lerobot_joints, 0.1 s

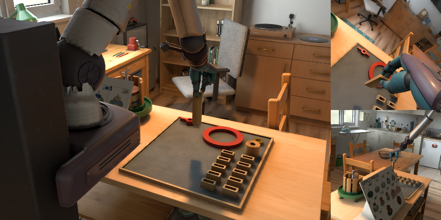R joints 21 39 12 107 -29 -2 15, 585 -69 235, 0 0 -100, 100 0 0, 7, tips 14 36 125, 24 58 126, 6 59 125, -10 40 64, -21 39 58. Torso joints 841. Base. Camera -424 -427 651, 82 39 -41, 43 -90 1
{"j1.pos": 21.3, "j2.pos": 39.2, "j3.pos": 12.1, "j4.pos": 106.7, "j5.pos": -28.9, "j6.pos": -1.9, "j7.pos": 14.9, "grip.pos": 8, "thumb_x.pos": 14.3, "thumb_y.pos": 36.1, "thumb_z.pos": 125.0, "index_x.pos": 23.5, "index_y.pos": 57.8, "index_z.pos": 125.9, "middle_x.pos": 6.2, "middle_y.pos": 59.3, "middle_z.pos": 125.3, "ring_x.pos": -10.1, "ring_y.pos": 40.4, "ring_z.pos": 64.1, "little_x.pos": -21.4, "little_y.pos": 39.1, "little_z.pos": 58.5, "t1.pos": 841.1, "forward.pos": 0.0, "left.pos": 0.0, "turn_left.pos": 0.0}

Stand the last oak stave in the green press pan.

{"j1.pos": 12.4, "j2.pos": 37.3, "j3.pos": 6.9, "j4.pos": 107.7, "j5.pos": -25.3, "j6.pos": -1.8, "j7.pos": 17.2, "grip.pos": 0, "thumb_x.pos": 15.6, "thumb_y.pos": 39.6, "thumb_z.pos": 124.3, "index_x.pos": 23.1, "index_y.pos": 55.5, "index_z.pos": 125.3, "middle_x.pos": 5.8, "middle_y.pos": 58.1, "middle_z.pos": 125.7, "ring_x.pos": -10.1, "ring_y.pos": 40.5, "ring_z.pos": 63.8, "little_x.pos": -21.1, "little_y.pos": 39.1, "little_z.pos": 58.5, "t1.pos": 841.1, "forward.pos": 0.0, "left.pos": 0.0, "turn_left.pos": 0.0}
